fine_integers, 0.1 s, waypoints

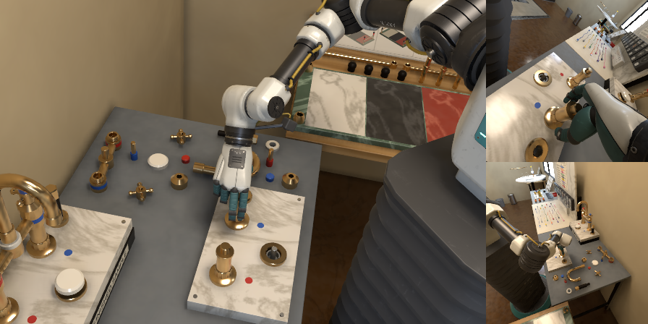R 290 -348 87, 0 -1 -100, 55 84 -1, 54, tips 15 12 124, 23 81 125, 6 81 125, -10 40 66, -21 39 60. Base. Camera 701 304 938, -39 -62 -69, -88 46 8
28976,-34840,8695,-8935,-30109,99,5420,1515,1225,12428,2332,8142,12516,644,8147,12542,-987,4039,6635,-2098,3939,5960,0,0,0

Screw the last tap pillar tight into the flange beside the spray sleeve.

28931,-34764,8711,-6379,-30697,74,5513,1523,1162,12434,2329,8124,12515,646,8157,12546,-988,4039,6637,-2081,3940,5972,-18,-57,8
